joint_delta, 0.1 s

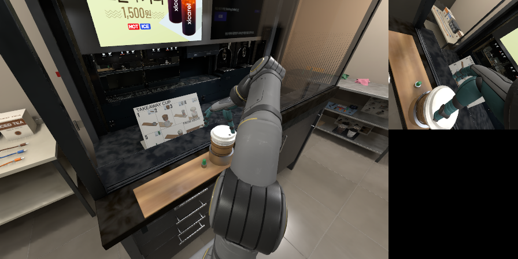R joints 64 -3 9 80 37 94 -78, 334 -202 362, 3 -4 -100, 89 46 1, 81, tips 12 -11 103, 18 83 105, 3 85 105. Torso joints 541. Base. Camera 13 109 651, 69 -46 -56, -55 -83 0

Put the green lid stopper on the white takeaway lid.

R536353560647489388629483t500511501i500490500m500488500 B500500500
